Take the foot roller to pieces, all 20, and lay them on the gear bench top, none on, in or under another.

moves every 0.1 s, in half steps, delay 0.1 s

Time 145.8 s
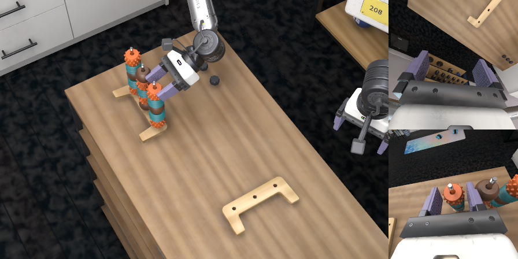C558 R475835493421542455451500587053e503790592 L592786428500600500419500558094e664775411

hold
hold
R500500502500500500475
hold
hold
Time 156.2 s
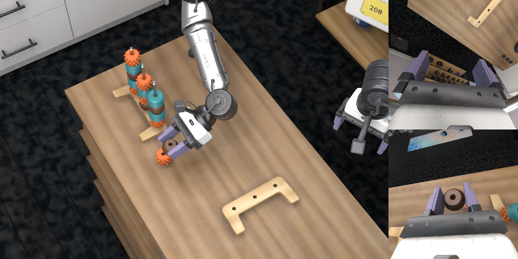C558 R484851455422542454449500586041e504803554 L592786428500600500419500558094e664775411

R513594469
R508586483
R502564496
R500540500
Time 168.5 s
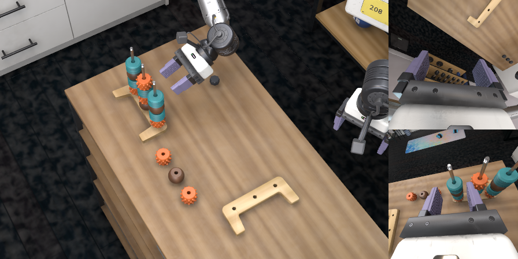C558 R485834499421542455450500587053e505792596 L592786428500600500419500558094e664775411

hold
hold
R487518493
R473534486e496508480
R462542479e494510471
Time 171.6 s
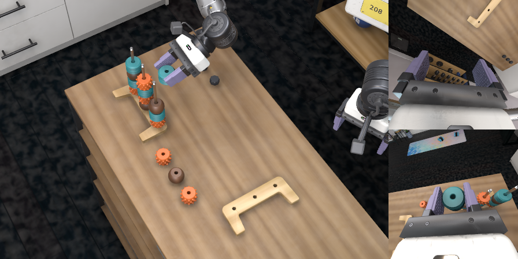C558 R483816489421542455451500587042e502787589 L592786428500600500419500558094e664775411

R519600462
R516600459
R516602459
R515604461500498500500
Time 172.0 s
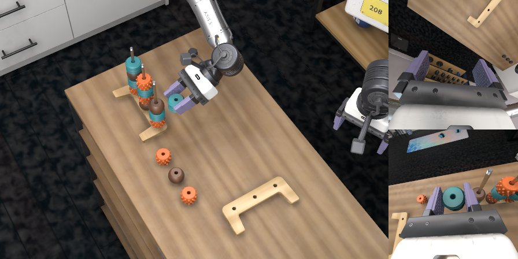C558 R488837480421542455450500587042e502796577 L592786428500600500419500558094e664775411

R515604467
R510604473
R508598483e515544463
R505590490
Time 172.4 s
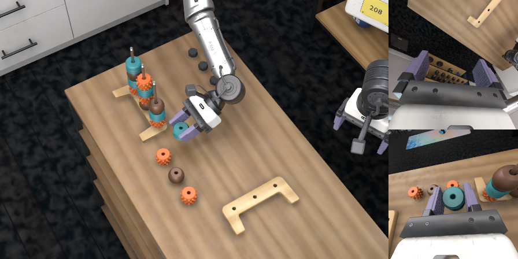C558 R490859473422542454449500586042e504807566 L592786428500600500419500558094e664775411

R502564496
R500540500
R500518502
hold
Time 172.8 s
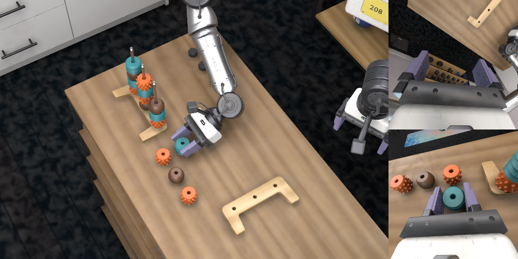C558 R491873472422542454449500586042e507814562 L592786428500600500419500558094e664775411

hold
R500502500500500498515
R500502500500500498511
hold
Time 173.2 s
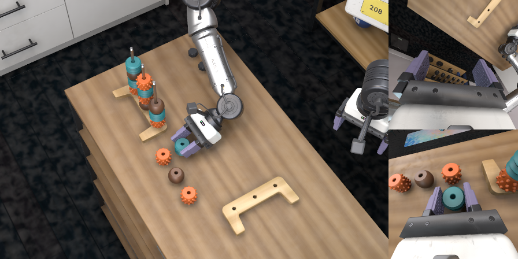C558 R491874472422542454449500586042e507814562 L592786428500600500419500558094e664775411

hold
hold
hold
hold
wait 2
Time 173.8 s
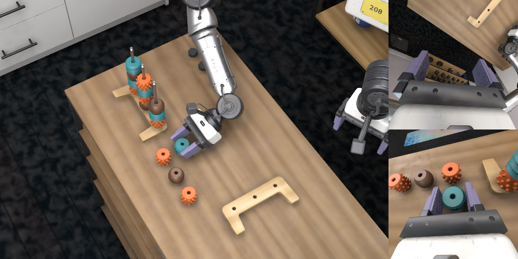C558 R491874472422543454449500586052e507814561 L592786428500600500419500558094e664775411

hold
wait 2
R508474505
R513444511
R514420523
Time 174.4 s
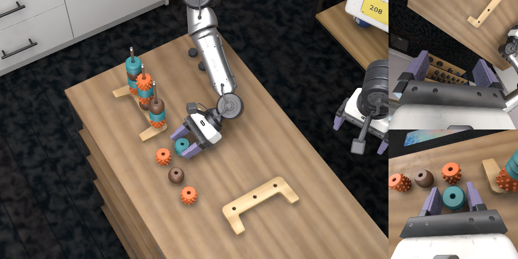C558 R492872472422543454449500586053e507814562 L592786428500600500419500558094e664775411

R511412537
R497418560
R481432579
R470440590500502502500
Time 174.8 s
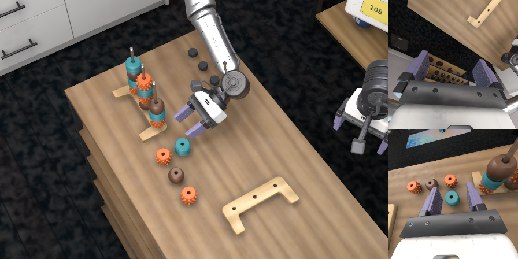C558 R494855480422543454449500586053e504805573 L592786428500600500419500558094e664775411

R470442592
R470442590500502500500
R470442588
R467446583500502500500
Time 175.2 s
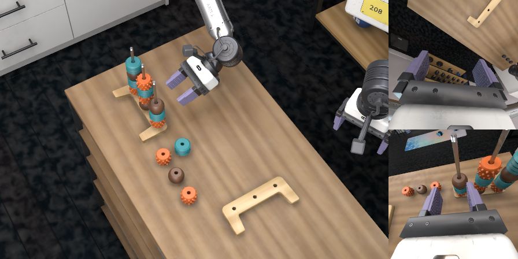C558 R488843499422542455450500587053e505795594 L592786428500600500419500558094e664775411

R461454573
R460476545
R463496515
R474504498
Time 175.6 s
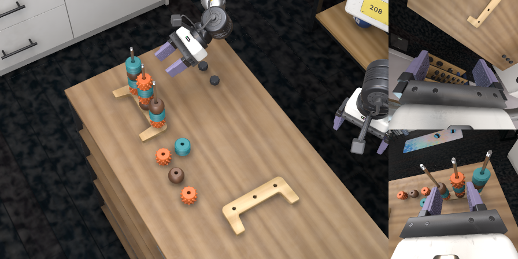C558 R480834514421542455451500587053e510787611 L592786428500600500419500558094e664775411

R488504495
hold
hold
hold
